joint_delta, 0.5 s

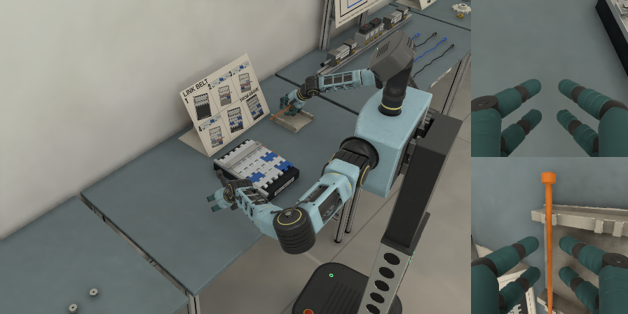R joints 46 61 -67 84 -135 44 47, 592 -402 33, 56 -10 -82, -81 14 -57, 19, tips 19 -18 131, 19 17 131, -19 18 131, -19 -18 131. L joints -2 91 -22 122 67 -32 106, 470 318 121, 55 -26 -79, -42 -91 0, 16, tips 19 16 131, 19 -16 131, -19 -16 131, -19 16 131. Torso joints 788. Base. Camera -188 1208 1327, 41 -62 -67, -83 -55 0

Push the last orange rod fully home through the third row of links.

R500500500500500500500483t500508500i500491499m500492499r500508499 L500500500500500500500499t500500500i500500500m500500500r500500500 B500500500
